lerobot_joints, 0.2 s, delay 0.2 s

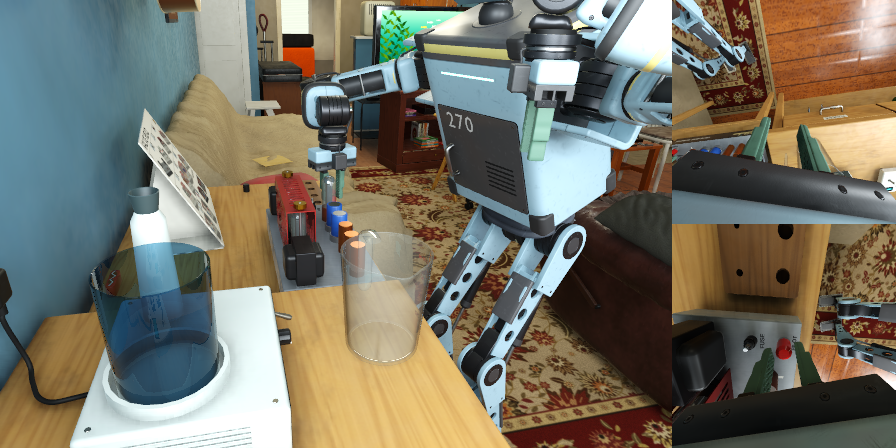R joints 92 43 -82 122 -105 93 164, 395 -165 97, 0 0 -100, -100 -6 0, 30. L joints 130 78 -78 127 -68 111 -161, 331 361 333, 0 0 -100, 57 82 0, 38. Torso joints 448. Base. Camera 869 819 496, -41 -82 -40, -90 44 1
{"right_j1.pos": 91.9, "right_j2.pos": 43.2, "right_j3.pos": -82.2, "right_j4.pos": 121.7, "right_j5.pos": -105.2, "right_j6.pos": 92.6, "right_j7.pos": 163.7, "right_grip.pos": 27, "left_j1.pos": 129.6, "left_j2.pos": 78.2, "left_j3.pos": -77.7, "left_j4.pos": 127.2, "left_j5.pos": -68.0, "left_j6.pos": 111.2, "left_j7.pos": -161.4, "left_grip.pos": 35, "t1.pos": 448.1, "forward.pos": 0.0, "left.pos": 0.0, "turn_left.pos": 0.0}

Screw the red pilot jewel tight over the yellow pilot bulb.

{"right_j1.pos": 93.6, "right_j2.pos": 43.3, "right_j3.pos": -84.0, "right_j4.pos": 121.8, "right_j5.pos": -104.5, "right_j6.pos": 91.5, "right_j7.pos": 128.1, "right_grip.pos": 27, "left_j1.pos": 129.6, "left_j2.pos": 78.2, "left_j3.pos": -77.7, "left_j4.pos": 127.2, "left_j5.pos": -68.0, "left_j6.pos": 111.2, "left_j7.pos": -161.4, "left_grip.pos": 35, "t1.pos": 448.1, "forward.pos": 0.1, "left.pos": 0.0, "turn_left.pos": 0.0}
